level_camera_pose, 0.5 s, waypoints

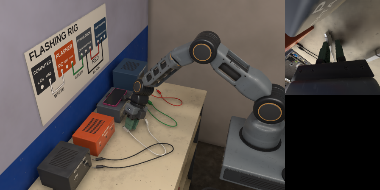R -51 843 977, -31 90 -30, 65 43 62, 18. Base. Camera 871, 0 57 82, 100 0 0
R487711494469590470565543562018 B500500500

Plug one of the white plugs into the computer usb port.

R486711494466587464560549563018
